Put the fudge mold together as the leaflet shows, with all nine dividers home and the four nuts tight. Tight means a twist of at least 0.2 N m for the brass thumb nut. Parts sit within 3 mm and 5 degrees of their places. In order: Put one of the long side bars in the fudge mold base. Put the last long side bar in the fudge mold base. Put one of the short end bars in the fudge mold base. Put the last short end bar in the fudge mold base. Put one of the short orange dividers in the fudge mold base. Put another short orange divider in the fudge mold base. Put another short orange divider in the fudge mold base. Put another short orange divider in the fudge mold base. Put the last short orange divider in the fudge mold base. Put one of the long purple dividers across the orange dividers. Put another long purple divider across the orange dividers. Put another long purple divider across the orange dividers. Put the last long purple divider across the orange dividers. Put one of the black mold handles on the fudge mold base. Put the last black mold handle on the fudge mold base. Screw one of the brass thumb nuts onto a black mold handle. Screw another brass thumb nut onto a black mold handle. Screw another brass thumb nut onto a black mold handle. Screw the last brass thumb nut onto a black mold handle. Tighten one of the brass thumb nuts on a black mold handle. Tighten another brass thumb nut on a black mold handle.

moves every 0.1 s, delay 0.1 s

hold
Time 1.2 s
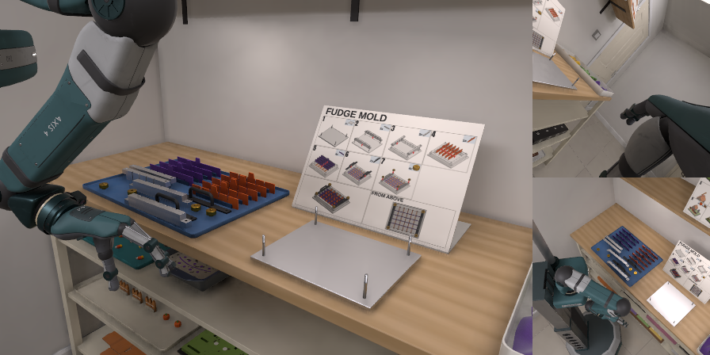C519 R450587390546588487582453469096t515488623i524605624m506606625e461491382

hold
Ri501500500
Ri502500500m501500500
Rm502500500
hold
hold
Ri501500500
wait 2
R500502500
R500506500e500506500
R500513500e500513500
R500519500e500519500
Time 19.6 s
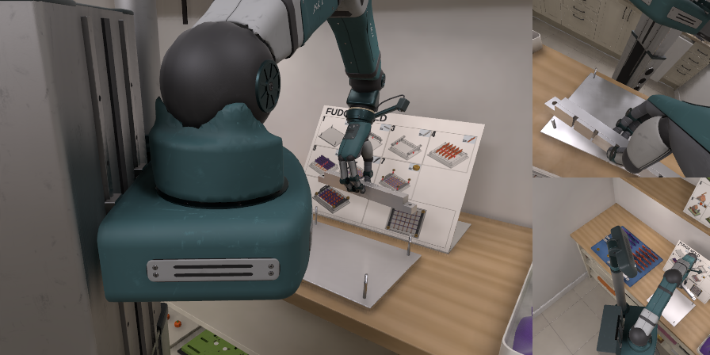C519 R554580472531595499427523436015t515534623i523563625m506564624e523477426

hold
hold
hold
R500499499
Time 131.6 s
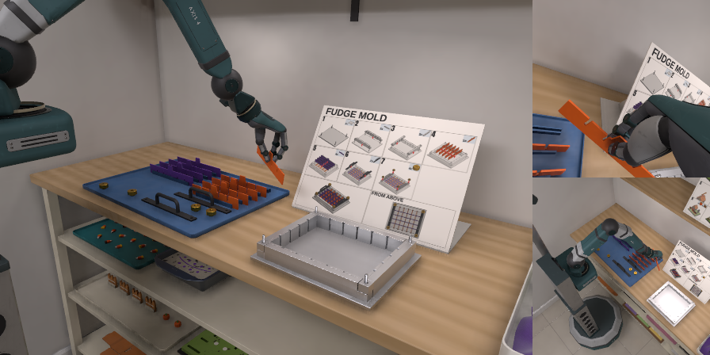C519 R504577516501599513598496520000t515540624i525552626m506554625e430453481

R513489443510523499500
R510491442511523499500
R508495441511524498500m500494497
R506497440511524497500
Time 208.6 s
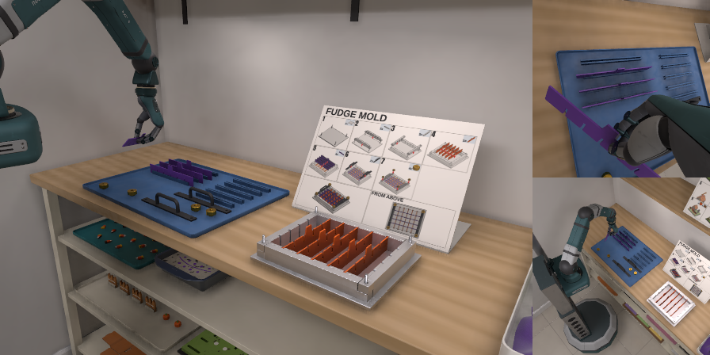C519 R403579571437578502577562482000t515540624i524554625m506553625e388462506

B458503419
R500500500 B458503420
B459503421
B461503425
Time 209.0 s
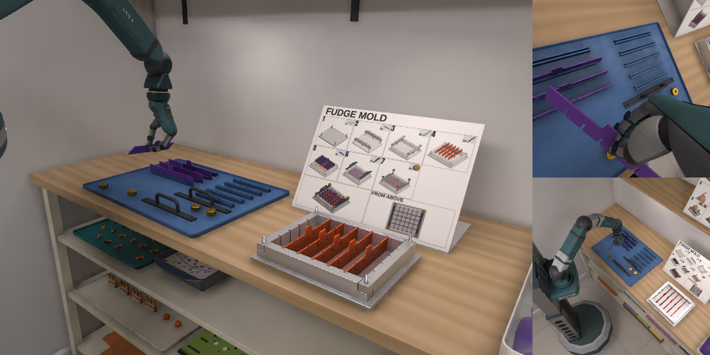C519 R418578546440578517570562465000t515540624i524554625m506553625e388462487

B464503430
B468502438
B472502447
B477501456
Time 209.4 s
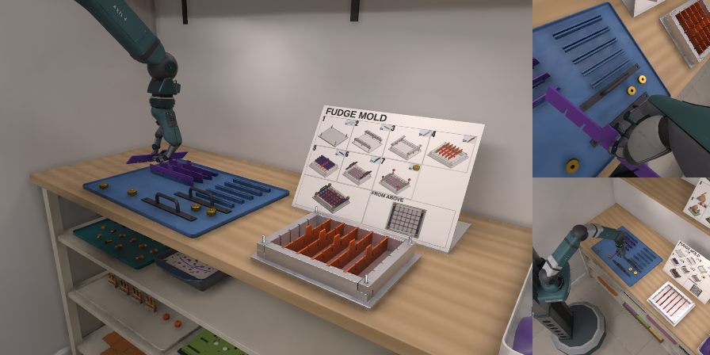C519 R426578523444578528562562451000t515540624i524554625m506553625e385462471

R500500501 B482501466
Rt500512496m499492496 B488501478
R499501502 B495501489
B503501493
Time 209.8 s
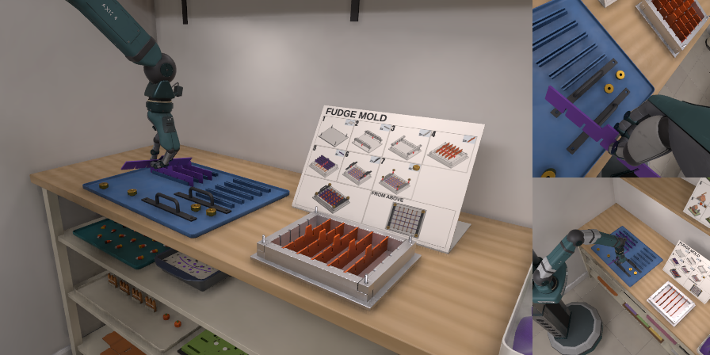C519 R427578512447578533557562446000t515540624i524554625m506553625e383462466

B512500487
B522500474
R503500498 B533499462
B542499451
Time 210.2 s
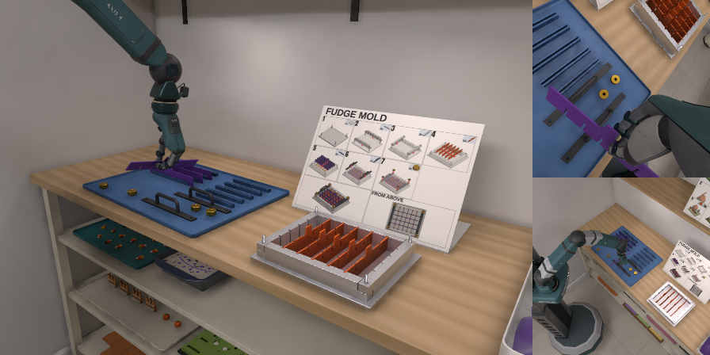C519 R437579508449578535555562444000t515540624i524554625m506553625e393462462

B550498442
B556497434
B562496427
R501500498 B567495423
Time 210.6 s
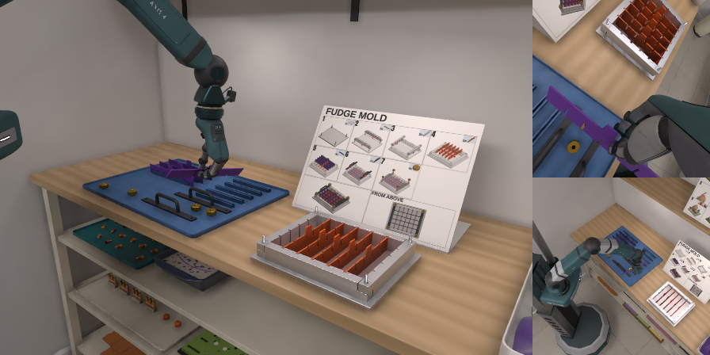C519 R471579486455578543545562435000t515540624i524554625m506553625e422462448

R501500498 B570495421
B571494420
B571494420
B570494423
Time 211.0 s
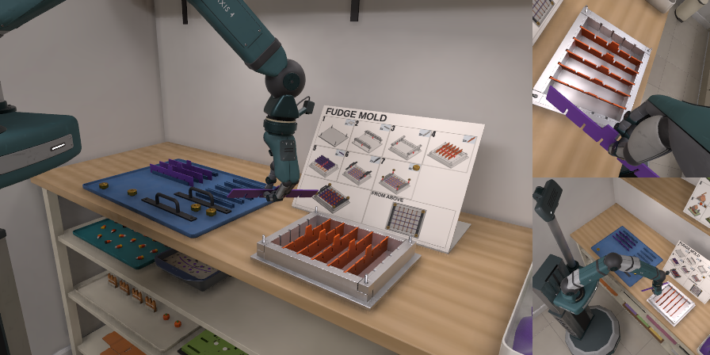C519 R511579447466578552529562427000t515540624i524554625m506553625e455462421

B567495428
B561495433
B555496440
B548497449
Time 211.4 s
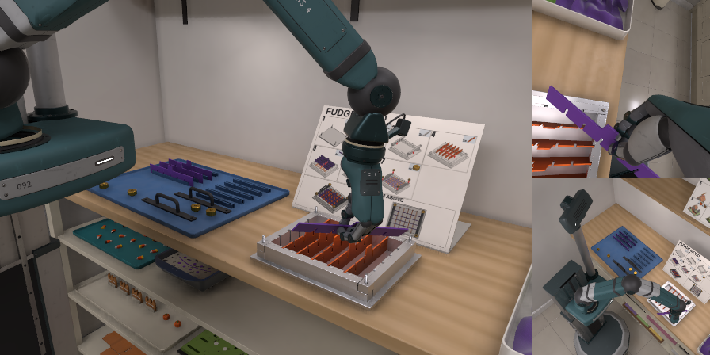C519 R539579404478578559512562422000t515540624i524554625m506553625e478462392

B540498459
R499500502 B531498467
B520499478
R499499502 B510499490
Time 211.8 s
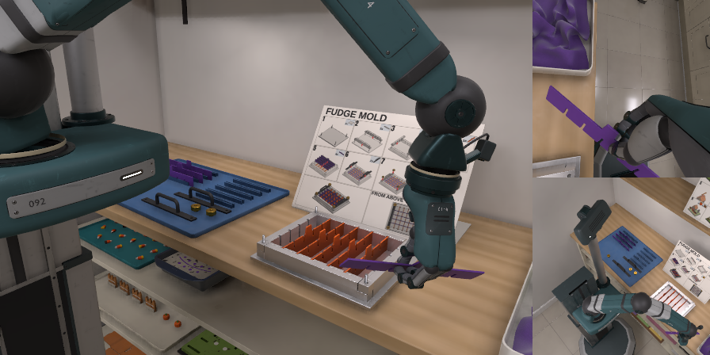C519 R551579378485578561503562421000t515540624i524554625m506553625e487462376

R499498503
hold
hold
hold
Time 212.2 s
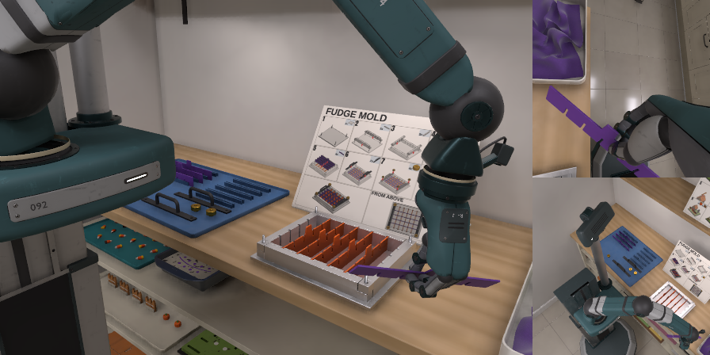C519 R552578377485578561503562421000t515540624i524554625m506553625e488462376

R500493507500502502500 B500500500
R500487517499505505500
R500486533498509511500
R499489546496513516500
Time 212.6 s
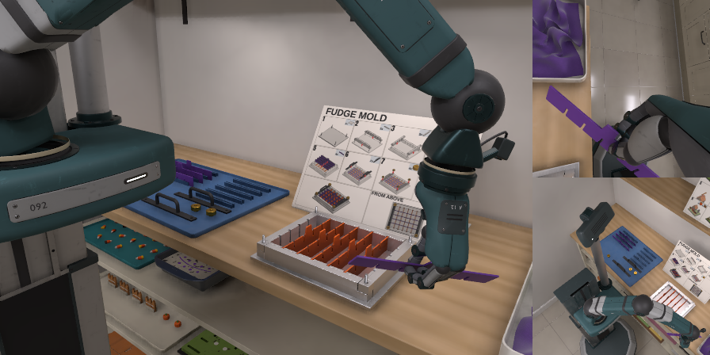C519 R552575382485578561496561421000t515540624i524554625m506553625e488462379

R497493554493515518500
R495496555490515518500
R493497554488513517500
R491498553486512516500
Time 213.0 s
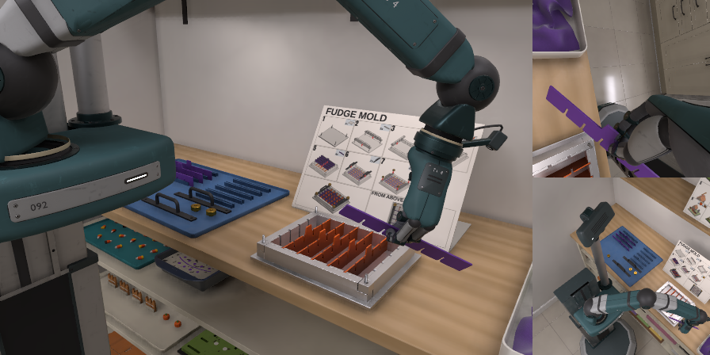C519 R550572405478580556465547419000t515540624i524554625m506553625e493471393

R490500553483512515500
R489501553481511514500
R487501551480509512500
R486502545481507510500
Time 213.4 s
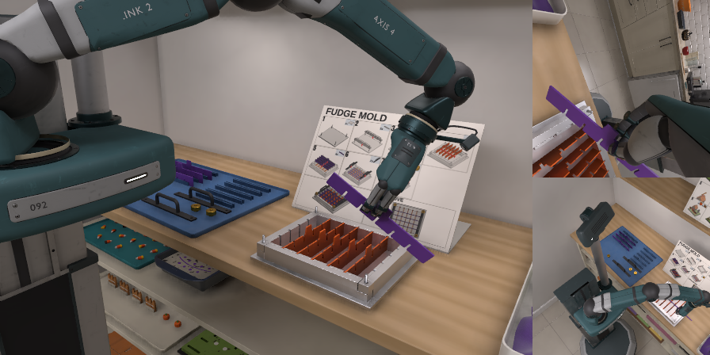C519 R545572427469587539444516419000t515540624i524554625m506553625e496488410

R490506529486504507500
R495510512493502503500
R499508501
hold
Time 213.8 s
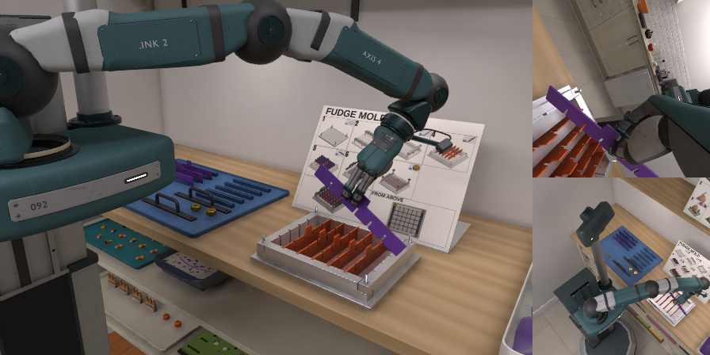C519 R541575438464590525439498421000t515540624i524554625m506553625e496500417

hold
hold
R500508500501499501500
R500516501502498502500
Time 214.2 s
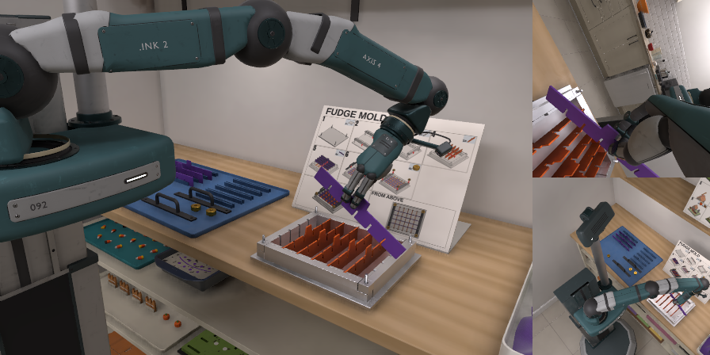C519 R541575438464590526439498420000t515540624i524554625m506553625e497501416

R497519503501498502500
R494516505500498500500
R490513506500498500500
R489512506500498500500
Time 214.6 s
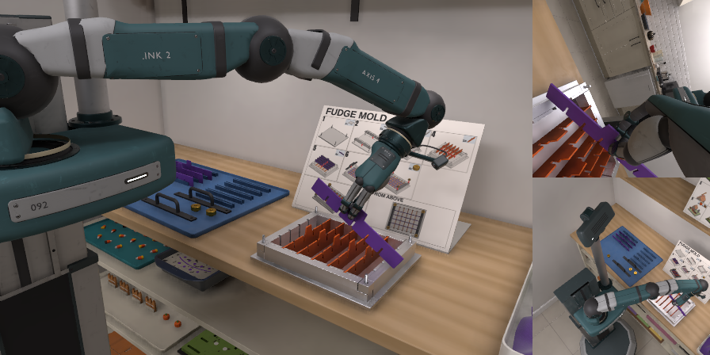C519 R540583439461589525442498419000t515540624i524553625m506553625e496505418

R489512506500498500500
R489512506500498500500
R490512505500498500500
R491513504501498500500
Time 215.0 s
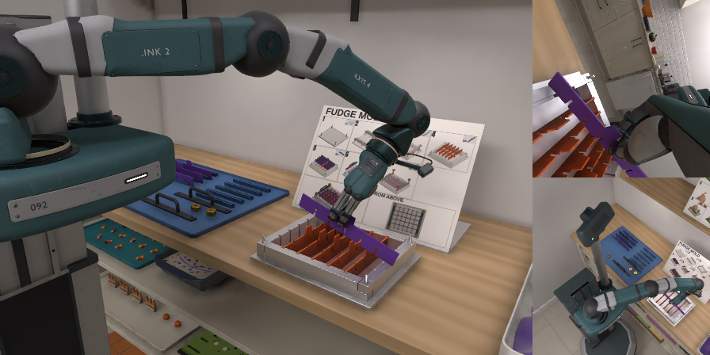C519 R535588442460589524444497417000t515540624i524553624m506553625e495504421

R492515503501498500500
R493515502
R494515502500499500500
R495513501
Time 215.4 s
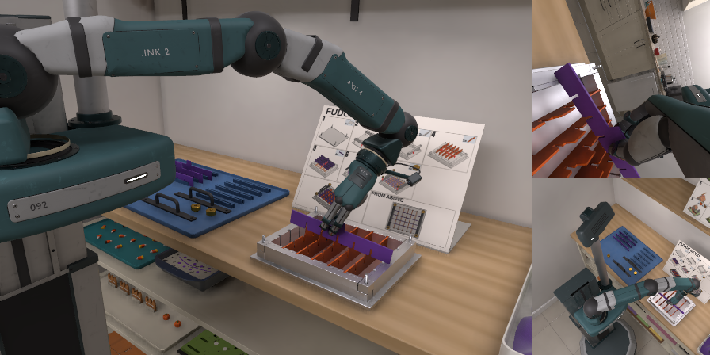C519 R532594443460589523446498416000t515540624i524553624m506553625e495505422

R497508500
hold
R500497501499500500500
R501494503498501500500
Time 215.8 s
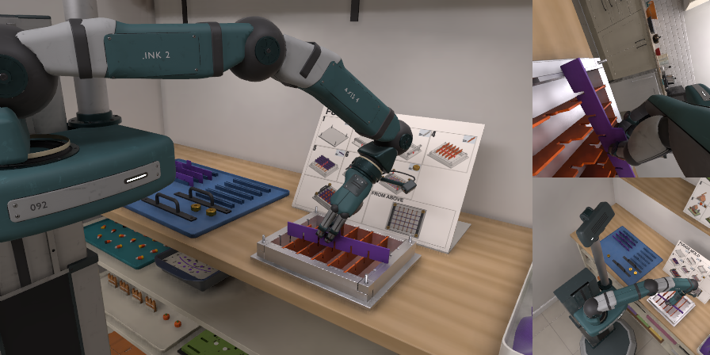C519 R531597444460589523447498415000t515540624i524553624m506553625e494506423

R501495506496503499500
R500498508494504498500
R500500509493504498500
R500501509493504499500
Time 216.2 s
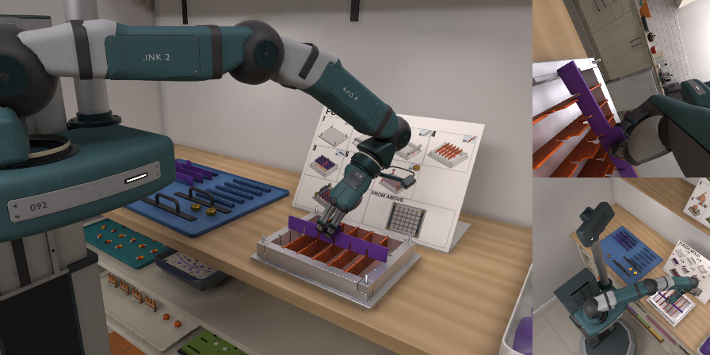C519 R531595447463591518443493418000t515540624i524553624m506553625e493509425

R500501506495503499500
hold
R500499499500500500500
hold
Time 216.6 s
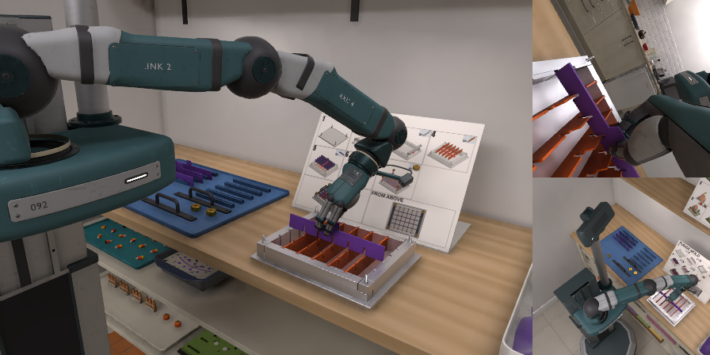C519 R531596449464592514440489420000t515540624i524553625m506553625e493513426

hold
R500500499501500499500
R499500498502500498500
R498499497502500496500
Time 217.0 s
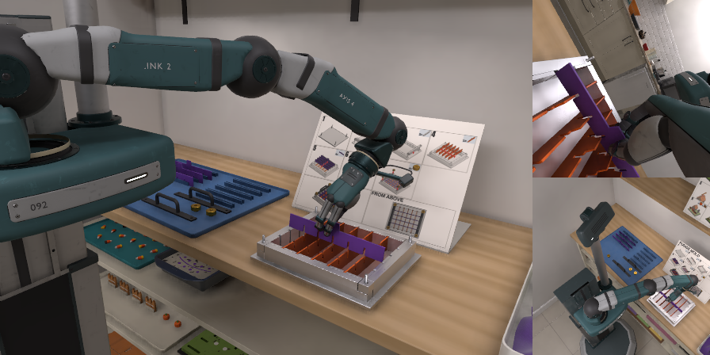C519 R531596448464592515440490420000t515540624i524553625m506553625e493512426

R497499497503500495500
R498499497503500495500
R498500498502500497500
hold
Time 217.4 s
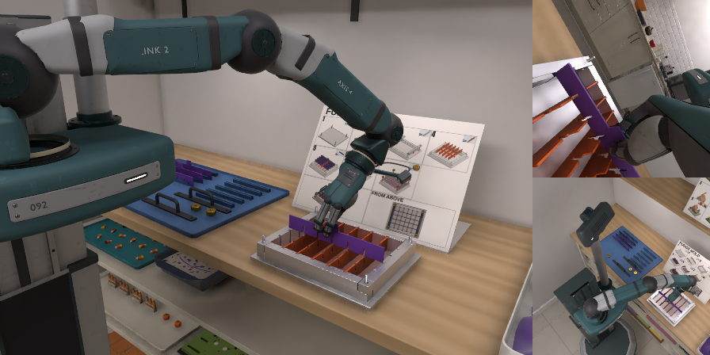C519 R530596447471594519440497420000t515540624i524553625m506553625e493501425

R500500500500500499500
hold
hold
R499502501501500499500
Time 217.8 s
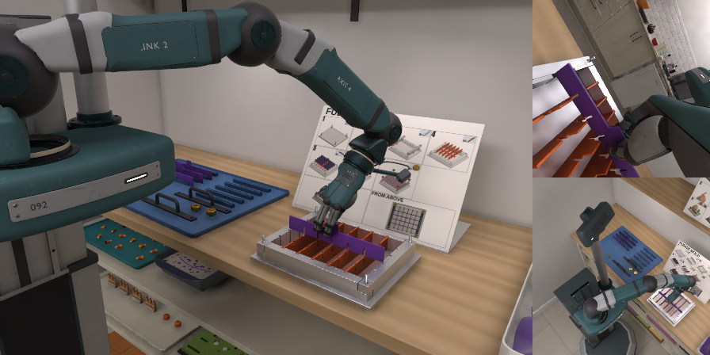C519 R530596447472594519440498420000t515540624i524553625m506553625e492500425

R499504502501500498500
R499505501501500498500
R500506500
hold
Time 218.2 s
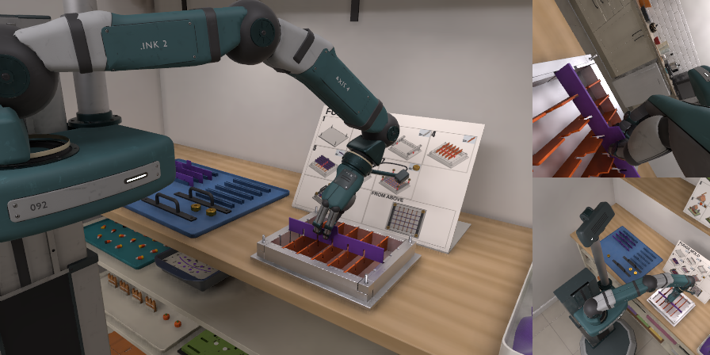C519 R530598448474594520440500420000t515540624i524553625m506553625e492500425

hold
hold
hold
hold
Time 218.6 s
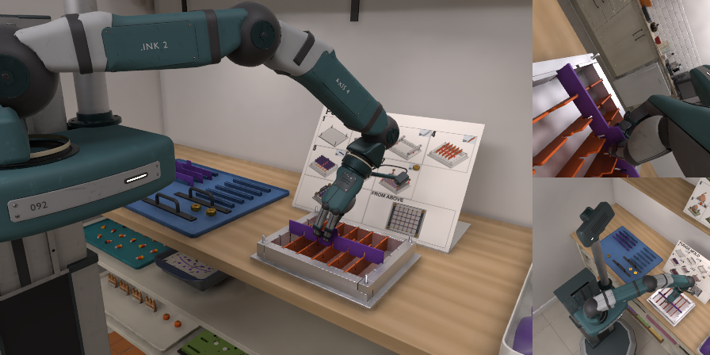C519 R530598448474594520440500420000t515540624i524553625m506553625e492500425

hold
R499500501
hold
hold
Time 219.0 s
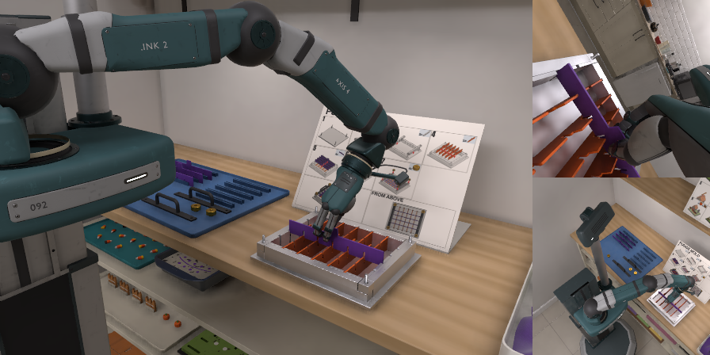C519 R530598448474594520440500420000t515540624i524553625m506553625e492500425

hold
R501504499
R501507499
R501508499500500499500
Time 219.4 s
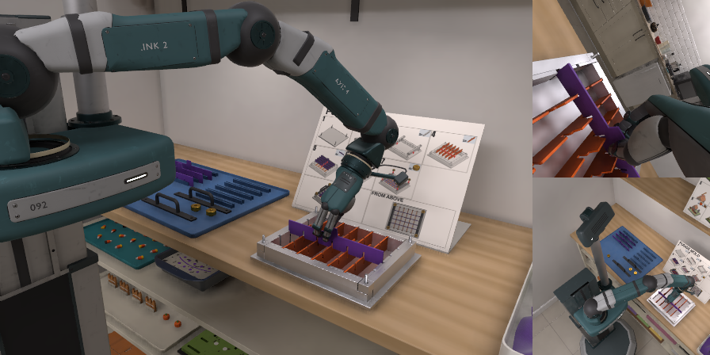C519 R530599448474594520440500420000t515540624i524553625m506553625e492502425

R500506500
hold
R500501500
R500500500500500500500
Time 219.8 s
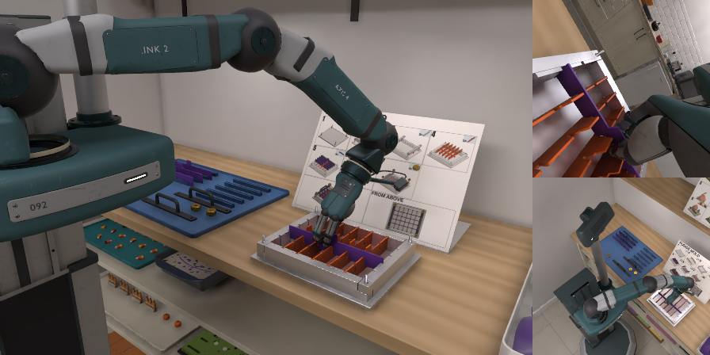C519 R530602448475595520440501420000t515540624i524553625m506553625e493503425

hold
hold
hold
hold
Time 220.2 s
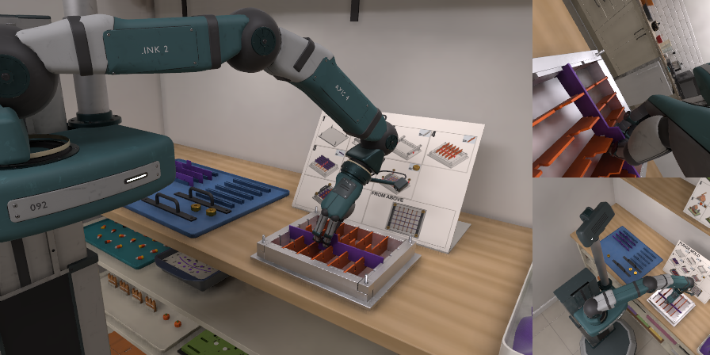C519 R530602448474595520440501420000t515540624i524553625m506553625e493503425

Rt500510497i499496499m500495498
Rt500504499i500499500m500498499
Rt500499500i500501500m500501500
Rt500497500i500503500m500503500
Rt500496500i500504500m500504500
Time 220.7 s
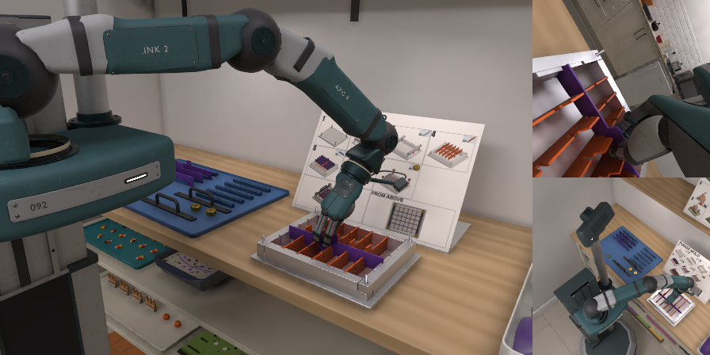C519 R530602448474595520440501420001t515538625i524554625m506554625e493503425

Ri500504500m500504500
Rt500497500i500502500m500504500
Ri500501500
Ri500501500
